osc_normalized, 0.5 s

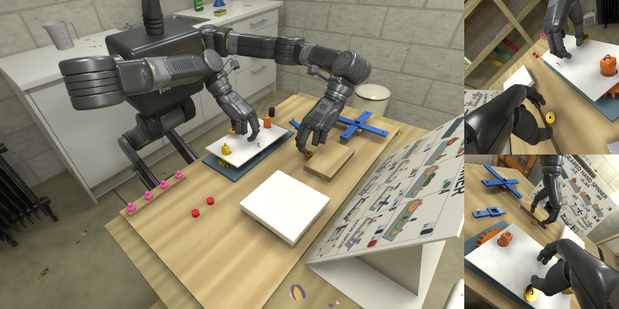R 442 -7 72, 0 0 -100, 100 10 0, 32, tips 18 26 124, 24 73 125, 7 73 125, -10 40 66, -22 39 60. L 617 84 60, 0 0 -100, 13 99 -1, 46, tips 15 -16 124, 23 -77 125, 7 -78 125, -9 -40 66, -21 -39 59. Base. Camera 879 -467 519, -57 52 -64, 72 69 -8

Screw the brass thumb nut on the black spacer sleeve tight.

[-0.126, -0.039, -0.001, 0.002, 0.004, 0.096, 0.22, 0.013, -0.036, 0.004, 0.000, 0.000, 0.000, 0.000, 0.000, 0.000, 0.000, 0.000, 0.000, 0.000, 0.000, 0.000, 0.000, -0.009, 0.001, 0.000, 0.000, 0.000, 0.03, 0.000, 0.000, 0.000, 0.000, 0.000, 0.000, 0.000, 0.000, 0.000, 0.000, 0.000, 0.000, 0.000, 0.000, 0.000, 0.000, 0.000, 0.000]
